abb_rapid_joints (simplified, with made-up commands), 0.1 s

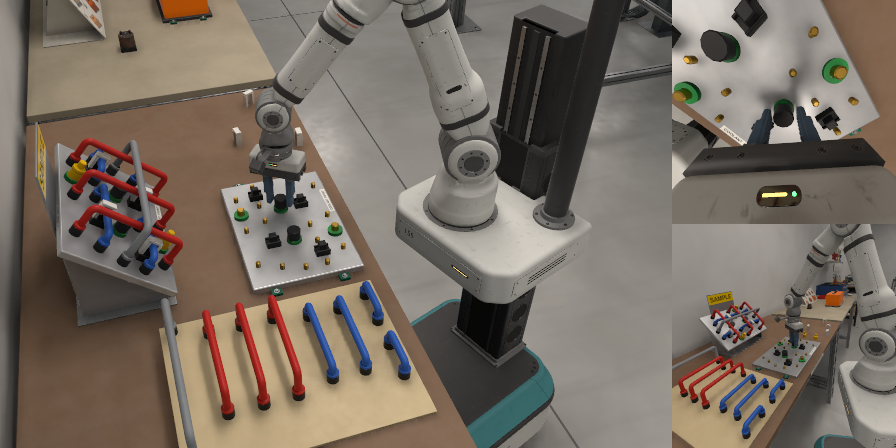R joints 37 17 127 0 36 -72, 380 -240 40, 0 0 -100, 58 -82 0, 35. Torso joints 453. Base. Camera 1025 784 978, -47 -60 -64, -79 62 0
MoveAbsJ [36.8,16.7,127.1,-0.2,36.4,-71.8], v10, fine, tool0;
g_MoveTo 35.2;
Set_torso [452.8];
Set_base [0.0,0.0,0.0];

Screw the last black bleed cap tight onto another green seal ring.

MoveAbsJ [36.7,16.9,126.8,-0.5,37.0,-98.5], v20, fine, tool0;
Set_base [-0.1,0.0,0.0];
